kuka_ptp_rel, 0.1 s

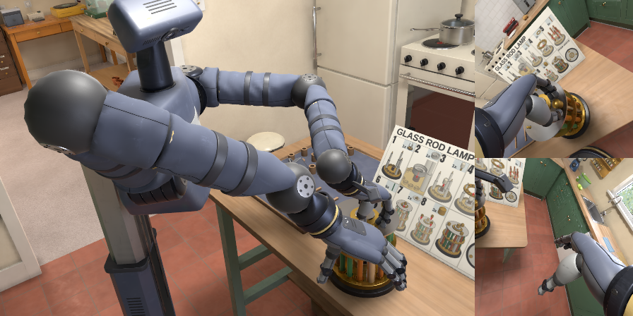R joints 6 135 -21 133 87 -22 49, 414 -372 341, 0 0 -100, 100 0 0, 96, tips 15 -12 123, 21 106 124, 4 106 125, -13 107 122, -28 104 102. L joints 85 -4 -98 86 -127 100 -61, 513 -83 208, 0 0 -100, -87 -49 0, 29, tips 14 -24 124, 24 -68 125, 7 -69 125, -10 -40 66, -22 -39 59. Torso joints 780. Base. Camera 287 -917 892, -8 87 -49, 99 3 -11

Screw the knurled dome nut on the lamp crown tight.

R: PTP_REL {A1 -0.03, A2 0.00, A3 0.01, A4 0.04, A5 -0.14, A6 0.01, A7 0.14}
L: PTP_REL {A1 -0.50, A2 -1.04, A3 0.73, A4 -2.02, A5 0.73, A6 1.98, A7 2.69}
L: GRIP(29.3)
